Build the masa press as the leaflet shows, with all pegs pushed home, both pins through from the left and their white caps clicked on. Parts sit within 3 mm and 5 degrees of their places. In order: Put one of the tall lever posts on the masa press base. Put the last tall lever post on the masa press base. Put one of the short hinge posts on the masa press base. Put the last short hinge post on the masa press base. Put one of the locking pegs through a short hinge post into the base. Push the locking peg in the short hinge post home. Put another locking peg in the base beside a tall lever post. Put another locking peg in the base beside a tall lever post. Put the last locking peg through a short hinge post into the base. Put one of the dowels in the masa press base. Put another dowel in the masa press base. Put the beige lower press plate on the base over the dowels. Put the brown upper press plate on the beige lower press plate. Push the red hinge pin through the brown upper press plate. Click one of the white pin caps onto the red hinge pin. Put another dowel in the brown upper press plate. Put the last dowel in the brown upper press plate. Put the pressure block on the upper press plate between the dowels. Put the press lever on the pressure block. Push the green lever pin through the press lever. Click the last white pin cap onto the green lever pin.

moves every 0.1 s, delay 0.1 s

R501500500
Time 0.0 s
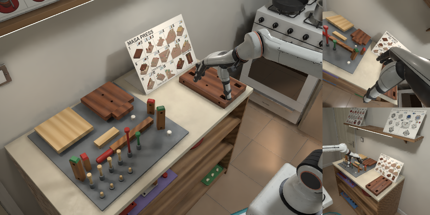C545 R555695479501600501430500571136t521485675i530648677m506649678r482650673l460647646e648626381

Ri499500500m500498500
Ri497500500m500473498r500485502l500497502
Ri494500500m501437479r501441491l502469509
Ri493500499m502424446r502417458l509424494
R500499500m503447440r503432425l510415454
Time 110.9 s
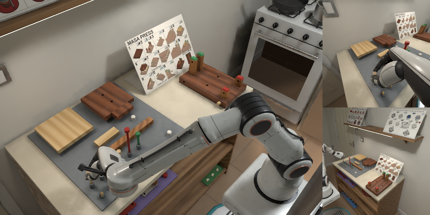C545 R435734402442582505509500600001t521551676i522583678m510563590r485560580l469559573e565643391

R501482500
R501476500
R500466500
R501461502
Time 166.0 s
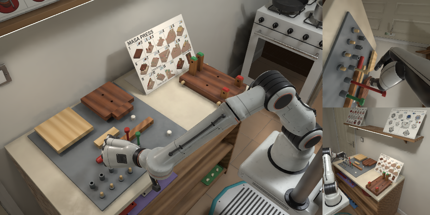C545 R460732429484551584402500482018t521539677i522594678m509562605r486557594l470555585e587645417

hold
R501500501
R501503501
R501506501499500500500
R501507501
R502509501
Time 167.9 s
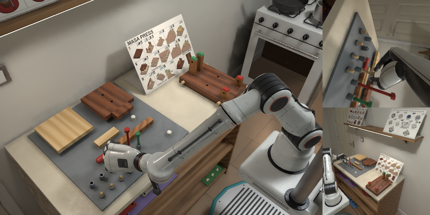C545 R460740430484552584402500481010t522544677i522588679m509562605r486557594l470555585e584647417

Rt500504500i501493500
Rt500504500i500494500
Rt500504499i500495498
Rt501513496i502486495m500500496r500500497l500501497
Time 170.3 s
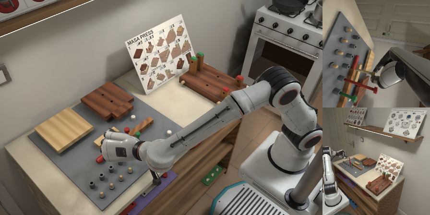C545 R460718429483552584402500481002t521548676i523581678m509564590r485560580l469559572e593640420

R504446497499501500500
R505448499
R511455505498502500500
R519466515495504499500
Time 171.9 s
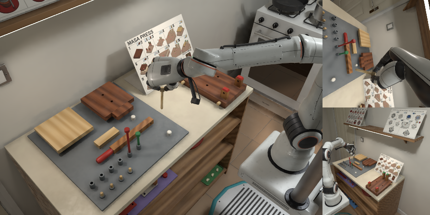C545 R508688473503586552401496512002t521548676i523581678m509564590r485560580l469559572e644625437

R541507540487508504500
R542507540487508504500
R542507539488509504500
R541508538488509504500
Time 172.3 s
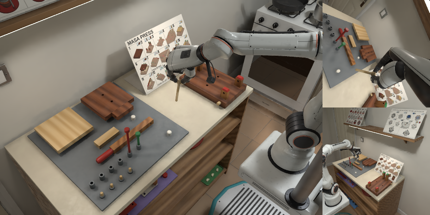C545 R525692489502594533403493525002t521548676i523581678m509564590r485560580l469559572e656627431

R541509538487508504500t504525492m500500499r500501499
R542508538487508504500
R542508538487508504500
R541509537488508504500
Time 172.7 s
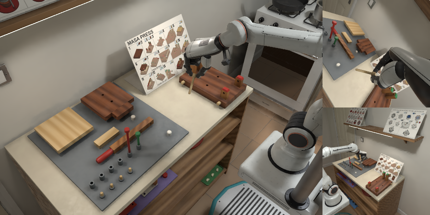C545 R543696504497599513408492537002t521549676i523581678m509564589r486561580l469559572e655628422

R541511538489507504500
R542511537490506504500
R543512535492506504500
R543514534493505505500
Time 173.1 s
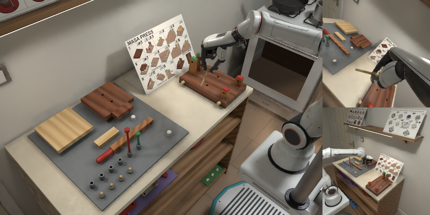C545 R560700520490599497412492547002t521549676i523581678m509564589r486561579l469559572e647627422

R543515534493505505500
R543515536493505505500
R542514536493504504500
R543514536492504504500
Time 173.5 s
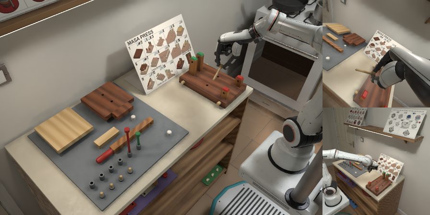C545 R578706534479597488417489555002t521549676i523581678m509564589r486561579l469559572e640625433

R543514536492504505500
R542514535493504505500
R541514534493504505500
R540513534492504505500
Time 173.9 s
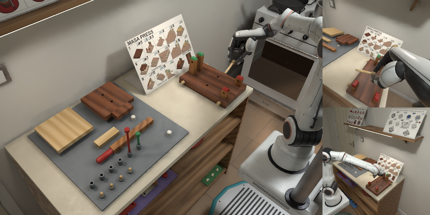C545 R596711550470593479421488561002t521549676i523581678m509564589r486561579l469559572e640626452

R541514535492505505500
R541514535493505505500
R540518533494504505500
R536524530496502504500
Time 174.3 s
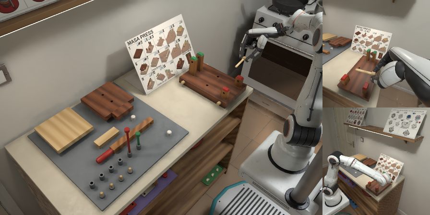C545 R614717565460587471427489567002t521549676i523581678m509564589r486561579l469559572e647633473

R533531526497502502500
R529536522
R524542518
R517546513
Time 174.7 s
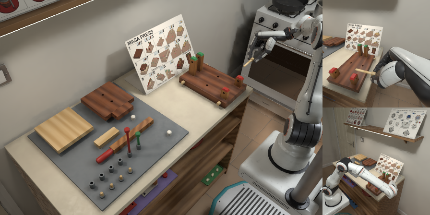C545 R628731576456584468429489569002t521549676i523581678m509564589r486561579l469559572e655643489

R508547506
R501548500
R495540496
R494531494
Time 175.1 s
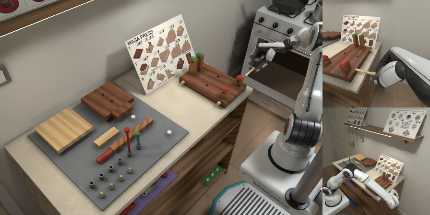C545 R631751579456584468429489569002t521549676i523581678m509564589r486561579l469559572e659651497

R495518495
hold
R499500499
hold
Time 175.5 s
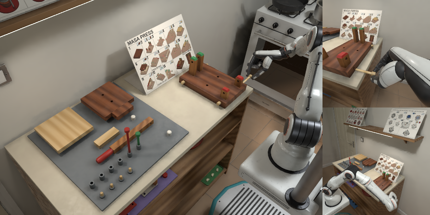C545 R630758577457584469429489569002t521549676i523581678m509564589r486561579l469559572e658652498

hold
hold
R499499498
R498499497
hold
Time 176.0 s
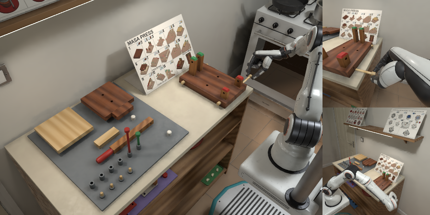C545 R630758577457585469429489569002t521549676i523581678m509564589r486561579l469559572e658651497

hold
hold
R498500497
R495500495499501501500
R495499494
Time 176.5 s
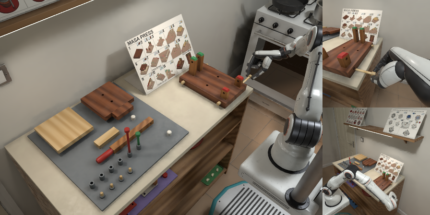C545 R629758577457585469429489569002t521549676i523581678m509564589r486561579l469559572e658651497

R496498495
R496498496
R496499496
R497499495
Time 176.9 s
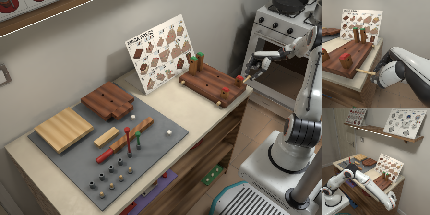C545 R627758575456584468429489570002t521549676i523581678m509564589r486561579l469559572e657650496

R496498495
R495498494
R493499492
R492500491
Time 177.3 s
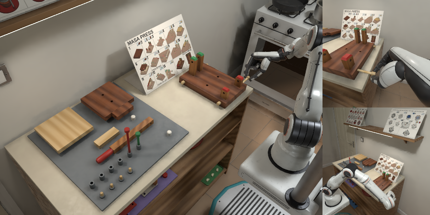C545 R625757573456584468429489570002t521549676i523581678m509564589r486561579l469559572e656648495

R492499490
R491499490
R490499491
R491499491
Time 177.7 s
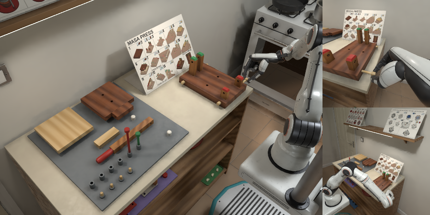C545 R621758569456584469429489570002t521549676i523581678m509564589r486561579l469559572e654646492

R491499490
R491499490
R491499490
R492499490
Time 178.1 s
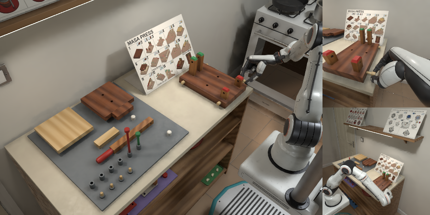C545 R618758565456584469429489570002t521549676i523581678m509564589r486561579l469559572e653643490

R492499491
R494499493
R496499494
R497499496
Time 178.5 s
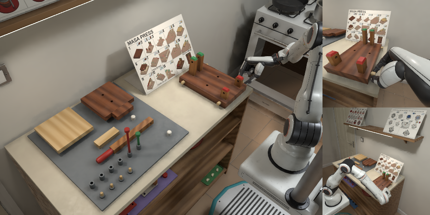C545 R615758562456584469429489570002t521549676i523581678m509564589r486561579l469559572e651642488

R498500497
R498500497
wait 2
Rt502512496i502488496
Rt501500500i500499500
Rt500499500i500501500
Rt500499500i500501500
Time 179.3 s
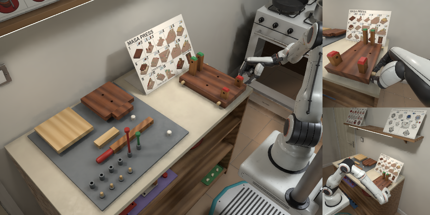C545 R615757562456584469429489570005t520547676i522582679m509564589r486561579l469559572e651642488

Rt501499500i500502500
Rt501498500i500503500
Rt501492500i499511499m500499506r500500504l501498504
Rt502490500i499513499r500499506l500498505
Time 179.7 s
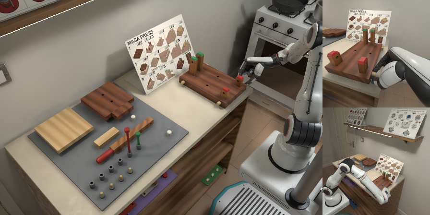C545 R615758562456584469429489570009t520544676i522586678m509563590r486561580l469559573e651642488

Rt502490500i499513499m499499511r500495507l501498508
Rt503492500i499504500r500498507l501498506
Ri500498501m499501505r500501505l500500504
Rt504496501m500500503r500501505l500500502
